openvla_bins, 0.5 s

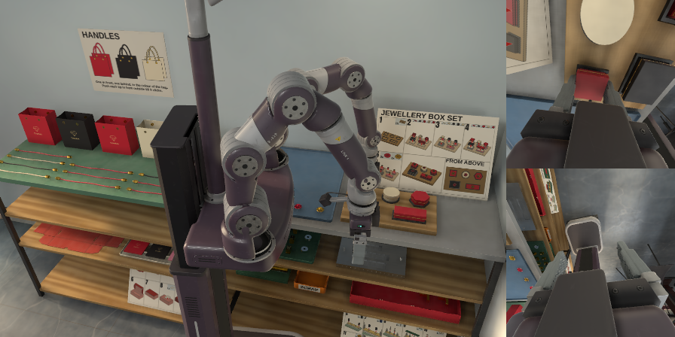R 269 198 1222, 5 82 57, -15 57 -81, 94. L 408 73 1744, 5 82 57, -29 56 -78, 51. Base. Camera 1122, -6 -82 -57

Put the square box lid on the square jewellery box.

128 128 128 128 128 128 255 127 131 130 128 128 128 122 128 128 128
